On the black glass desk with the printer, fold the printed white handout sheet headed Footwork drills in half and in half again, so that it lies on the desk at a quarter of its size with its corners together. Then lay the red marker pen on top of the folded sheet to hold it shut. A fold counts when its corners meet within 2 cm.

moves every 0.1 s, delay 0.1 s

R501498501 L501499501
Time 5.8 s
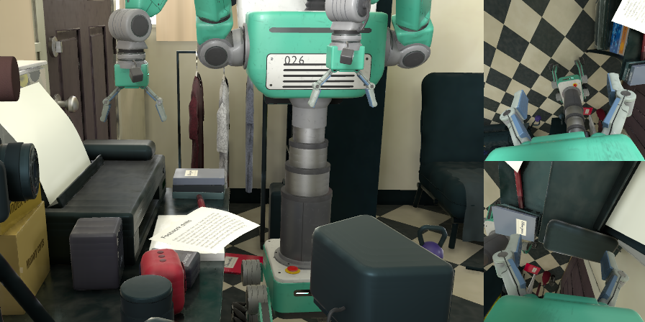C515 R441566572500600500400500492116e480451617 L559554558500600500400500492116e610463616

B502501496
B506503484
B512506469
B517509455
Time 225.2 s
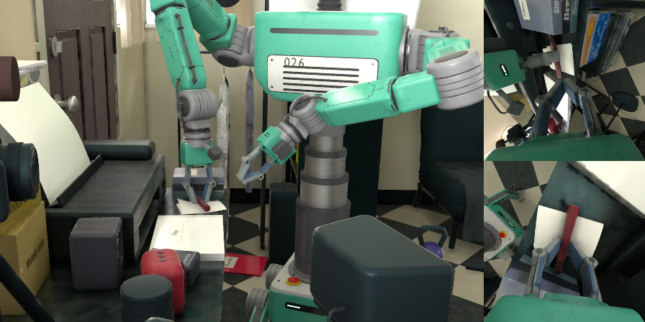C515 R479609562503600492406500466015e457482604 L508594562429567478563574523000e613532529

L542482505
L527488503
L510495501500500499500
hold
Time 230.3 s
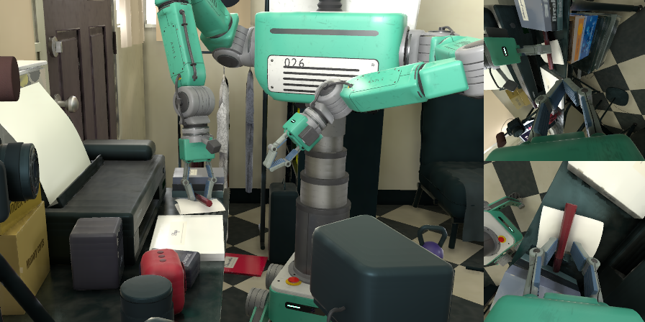C515 R479608562506598484406500465025e460478605 L520590563431569478565573523000e622528527

hold
hold
hold
hold
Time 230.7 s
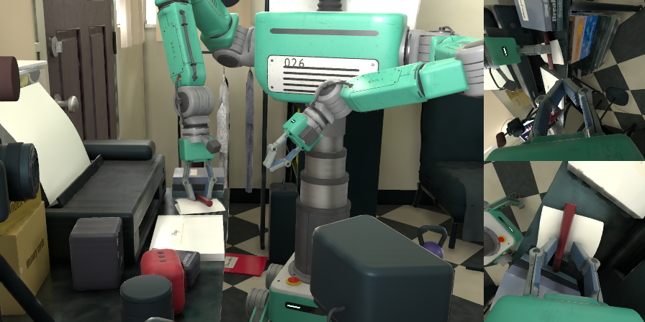C515 R479608562506598484406500465025e460478605 L520590563431569478565573523000e622528527

hold
hold
hold
hold
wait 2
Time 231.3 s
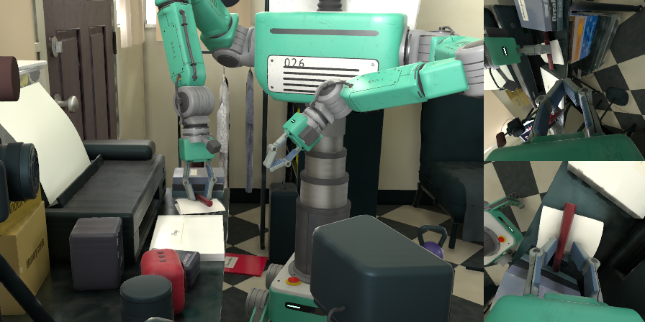C515 R479608562506598484406500465025e460478605 L520590563431569478565573523000e622528527

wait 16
R502498501
R502498502
R502497502
R502497502
R503498501
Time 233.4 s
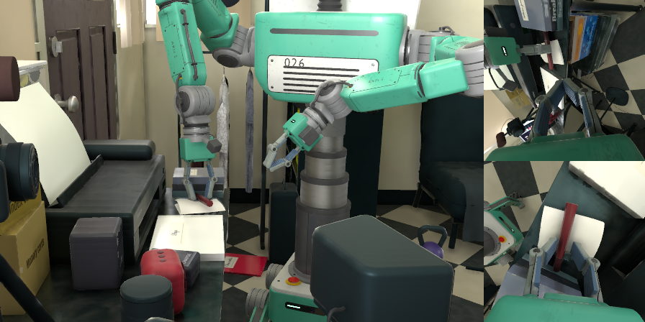C515 R479607563506598484406500465025e461477605 L520590563431569478565573523000e622528527

R502499501
hold
hold
hold
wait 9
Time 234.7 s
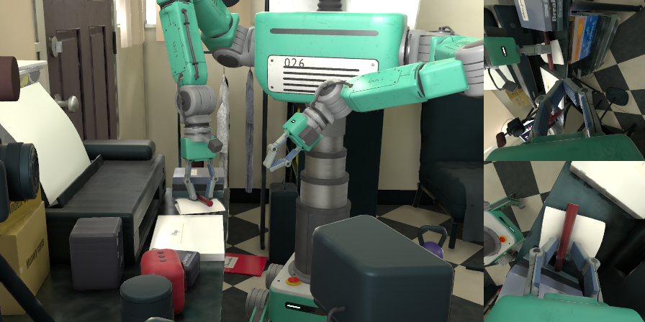C515 R480607563506598484406500465025e461477605 L520590563431569478565573523000e622528527

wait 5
R501495501
R501491501500500500534
R501488501
R501486501501500501500 L500499501500500500540
R501479499502500501500e480499513 L501499501500500500540
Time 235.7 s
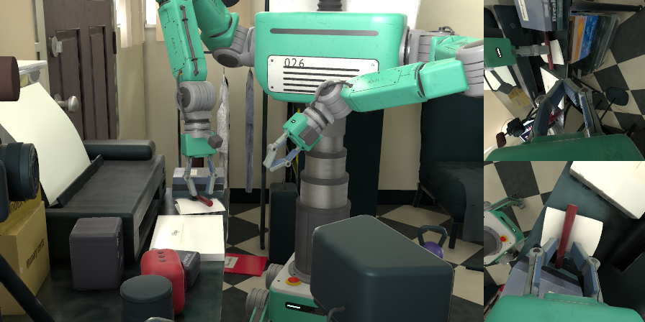C515 R480604563506599484406500465027e459475608 L520590563431569478565573523000e622528527

R501473496504500501500e477499516 L501499501500500500540
R501470491505500502500e482500513 L500499501500500500540
R503469487505500502500 L500499501500500500540
R505466481505500502500 L501498500500500500540
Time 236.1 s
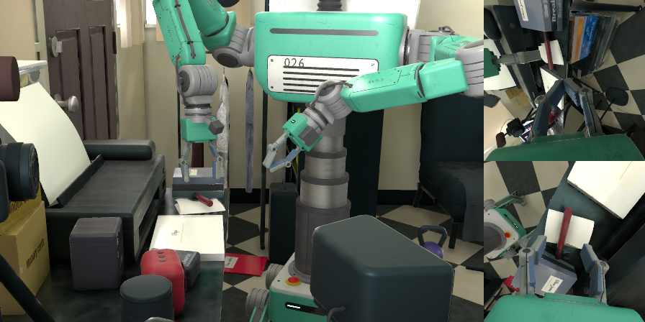C515 R480592560504599490406500465059e452473614 L519590563431569478565573523021e622528527

R506465477506500502500 L501498501500500500526
R507464475506500502500
R506467477505500502500
R504479486503500501500
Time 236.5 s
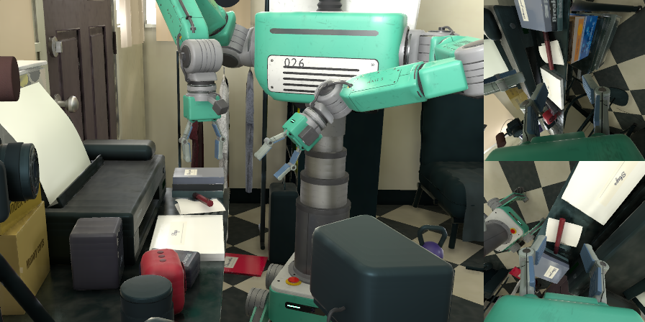C515 R482578550501600498406500465059e454473613 L519590563431569478565573523060e622528527

hold
hold
hold
hold
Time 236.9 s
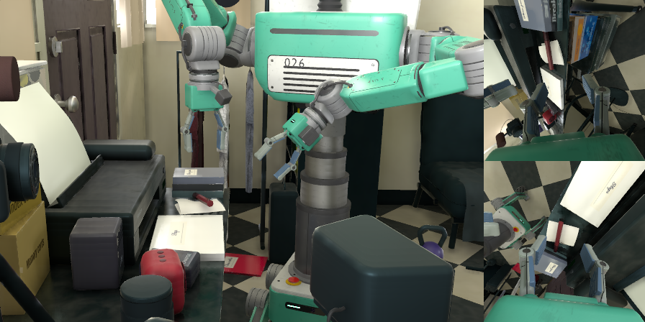C515 R483574547500600500406500465059e455473613 L520590563431569479565573523060e622528527

hold
hold
hold
hold
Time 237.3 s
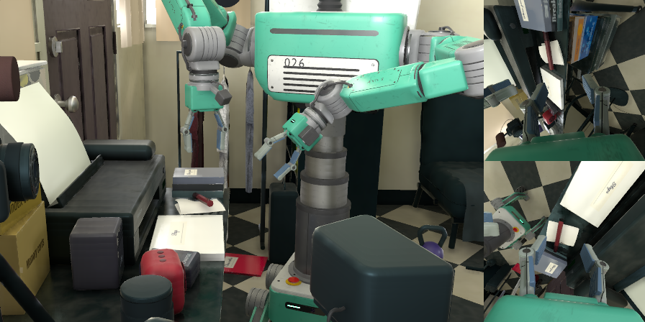C515 R483575547500600500406500465059e455473613 L520590563431569479565573523060e622528527

hold
hold
hold
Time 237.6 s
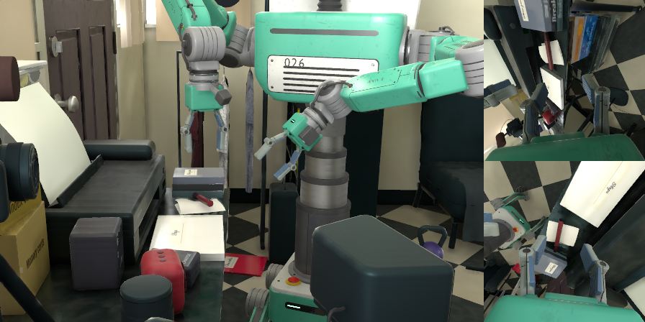C515 R483575547500600500406500465059e455473613 L520590563431569479565573523060e622528527

hold
hold
hold
hold
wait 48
done
